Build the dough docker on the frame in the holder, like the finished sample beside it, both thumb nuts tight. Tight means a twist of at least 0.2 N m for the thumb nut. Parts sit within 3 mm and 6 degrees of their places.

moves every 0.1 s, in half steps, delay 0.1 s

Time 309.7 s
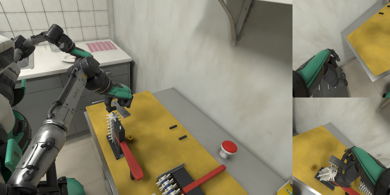C537 R481598361500600502583499555014t517527607i517565609m506545563r490543556l478541551e459559263 L430600435500600500412500452028t516483607i516423607m506456574r490460566l478461560e339582463

R505498466496514500500
R503500483
R501500493
hold
hold
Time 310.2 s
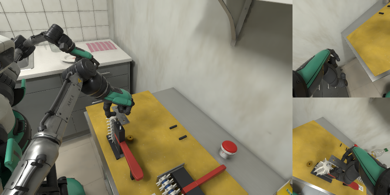C537 R482598355500600500588500548014t517527607i517565609m506545563r490543556l478541551e458562258 L430600435500600500412500452028t516483607i516423607m506456574r490460566l478461560e339582463

hold
R497500499
R493502499497502499500
R490504498
R489504496498502496500e505508502
R488502495e505510502
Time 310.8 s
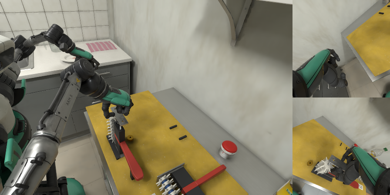C537 R480599355501600499588500547014t517527607i517565609m506545563r490543556l478541551e458561258 L430600435500600500412500452028t516483607i516423607m506456574r490460566l478461560e339582463

R489502496497502499500e505506502
R493502499
R496504500
R500506500
R500510500
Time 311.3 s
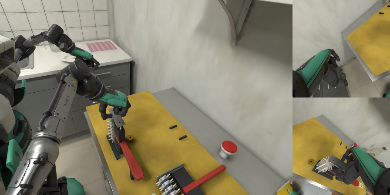C537 R479600354502600497589500546014t517527607i517565609m506545563r490543556l478541551e459563259 L430600435500600500412500452028t516483607i516423607m506456574r490460566l478461560e339582463

R500512500
R500512500
R500510500
R500510500
R498508501503500501500
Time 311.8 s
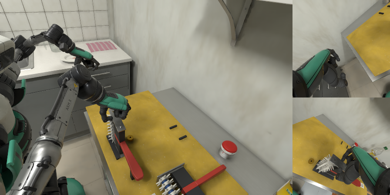C537 R479603354502600497589500546014t517527607i517565608m506545563r490543556l478541551e460564258 L430600435500600500412500452028t516483607i516423607m506456574r490460566l478461560e339582463

R498508501505500502500
R499506498505500502500
R499506498
R499502498501500502500
hold
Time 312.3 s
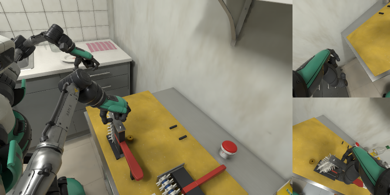C537 R478605354501600501589499546014t517527607i517565608m506545563r490543556l478541551e460566257 L430600435500600500412500452028t516483607i516423607m506456574r490460566l478461560e339582463

hold
hold
Rt500505498i501494498
R500500500t500499500i500500501
Ri500501500
R500498500t500498500i500502500
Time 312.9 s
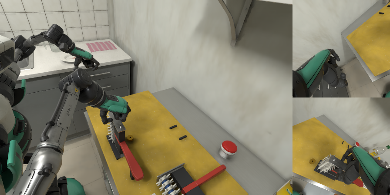C537 R478605354500600501589500546014t517526607i517565609m506545563r490543556l478541551e460566257 L430600435500600500412500452028t516483607i516423607m506456574r490460566l478461560e339582463

R500486500t500497500i500503499
R500476500t499496500i499504500
R500480500t499493500i499508499m500499505r500499502l501499504
Rt499496499m500498507r500498507l500499503
Rt500498499m500498508r500498506l501498506
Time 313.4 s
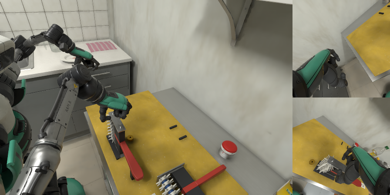C537 R478601354500600501589500546024t516520607i517573608m506544566r490542558l478541553e459565257 L430600435500600500412500452028t516483607i516423607m506456574r490460566l478461560e339582463

Ri500501500m500500506r500499503l500500503
Rr500500502l500500501
Rt501499504i500503506m500500506r500500502l501499500
Rt501491513i501513515m499504523l501499500
Rt501480517i503523516m499527544r500500502l501500501
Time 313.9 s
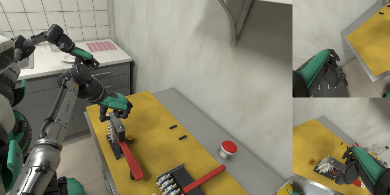C537 R478601354500600501589500546027t517518609i516578612m506543577r490540564l479539557e459565257 L430600435500600500412500452028t516483607i516423607m506456574r490460566l478461560e339582463

Rt500473511i506524508m500552543l500500502
Rt500479503i506512502m501555525
Rt498490500i504506500m501533506l500500502
Rt498496500m501515500
hold
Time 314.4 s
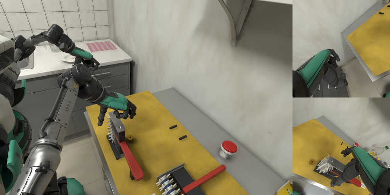C537 R479601354500600501589500546096t516489623i523605625m506602625r490540566l479539559e459565257 L430600435500600500412500452028t516483607i516423607m506456574r490460566l478461560e339582463

R500498500t499502501i501498501m500498500
R511484504500496500500t500508501i500493500m500490500
R526464507500490500500t500512501i500489500m500488500
R541448515500472500500t500513501i500489500m500488500
R553440520500452500500i500489500m500488500e505500506
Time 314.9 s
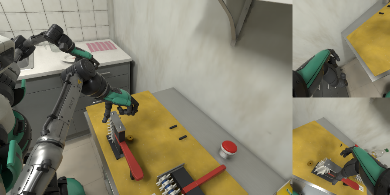C537 R482596355500600500586500551082t515497624i523594625m506594625r490540566l479539559e460565258 L430600435500600500412500452028t516483607i516423607m506456574r490460566l478461560e339582463

R556476519500436500500i500488500m500488500e511516504
R551524517502428499500t500503498i500489500m500488500e514532497
R538564512502426499500t500508499i500488500m500488500
R522578509502426499500t500510500i500495500m500495500
R509584504502426499500t500511500i500495500m500495500
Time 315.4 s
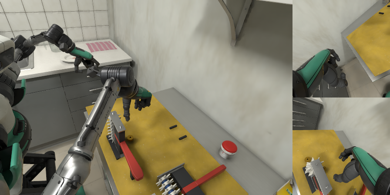C537 R494599360499600500542500591051t515509624i523576626m506575625r490540566l479539559e463570259 L430600435500600500412500452028t516483607i516423607m506456574r490460566l478461560e339582463

R503584501502426499500t500506500i500499500m500499500
R496584496502432499500t500507499i500494499m500494499l500500499e514536506
R490584494500438500500t500501500i500498500m500499500l501500500e513532509
R484568495499452498500t500504500l500500501e510524506
R481552494500468500500t501514498i500494499m500495498r500500499l500500499e505518502
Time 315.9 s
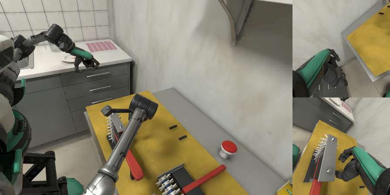C537 R494621360500600500482500598037t515519624i523571625m506571625r490540566l479539559e467580260 L430600435500600500412500452028t516483607i516423607m506456574r490460566l478461560e338581463

R484528495500482500500t500501500i500501500m500501500r500500501l500500501
R487516497500492500500t500498500i500502500r500500501l501500500
Rl500500501
hold
R500500500500500500500
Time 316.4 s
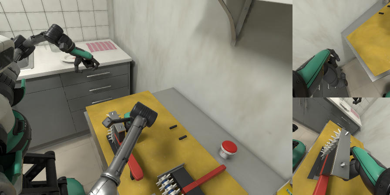C537 R491627359500600500471500596035t515522624i524572625m506572625r490540566l479539560e468583260 L430600435500600500412500452028t516483607i516423607m506456574r490460566l478461560e339582463

hold
R500498500
R504482498
R510464497
R525442496
R541426497
R549422495
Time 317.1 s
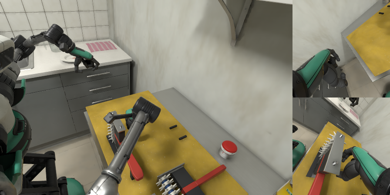C537 R493620358500600500471500596035t515522624i524572625m506572625r490540566l478539560e468582261 L430600435500600500412500452028t516483607i516423607m506456574r490460566l478461560e339582463

R549426495e505472529
R540440495
R528456497
R515474499
R509484500
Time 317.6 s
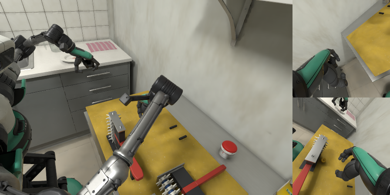C537 R504603357500600500471500596035t515522624i523572625m506572625r490540566l478539560e470576268 L430600435500600500412500452028t516483607i516423607m506456574r490460566l478461560e339582463

hold
hold
R500500500
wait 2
R505488497
R513472495
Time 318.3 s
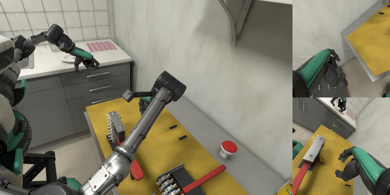C537 R506601357500600500471500596035t515522624i523572625m506572625r490540566l478539560e470575270 L430600435500600500412500452028t516483607i516423607m506456574r490460566l478461560e339582463

R529462492
R543460487
R545468486
R536478491
R522488495
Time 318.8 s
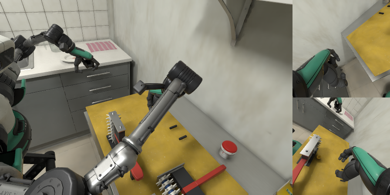C537 R514593355500600500471500596035t515522624i523572625m506572625r490540566l478539560e471573275 L430600435500600500412500452028t516483607i516423607m506456574r490460566l478461560e339582463

R512494496
hold
hold
hold
R491514504e497500490
